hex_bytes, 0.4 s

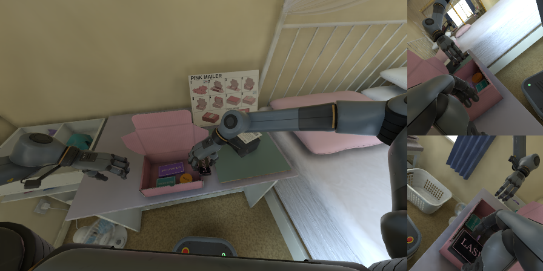R 1 481 275, 0 100 0, -97 0 -23, 44, tips 17 18 123, 26 78 125, 6 77 125, -15 75 121. L -336 483 228, 10 99 2, -98 10 -16, 57, tips 17 -10 124, 27 -83 125, 6 -84 125, -16 -83 121. Base. Head 3 48. Camera 1362, 0 74 67, 100 0 0

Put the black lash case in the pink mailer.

78BB1A81F7ED7EB87BB40800800800800800800800800800800800800800800800800800800660800800800800800800800800800800800800800800800800800
